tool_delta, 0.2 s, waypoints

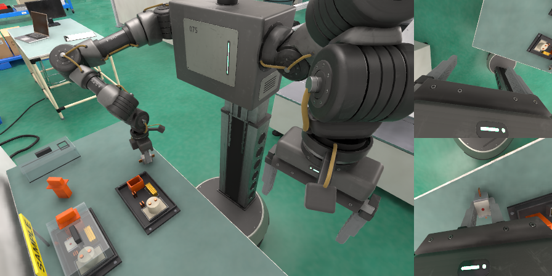R -270 695 686, 0 100 0, 54 0 -84, 27. L 141 313 196, 0 100 0, -74 0 68, 110. Base. Camera 719, -1 65 76, 100 2 0

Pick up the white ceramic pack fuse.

R500500495500500500474 L500500500 B500500500
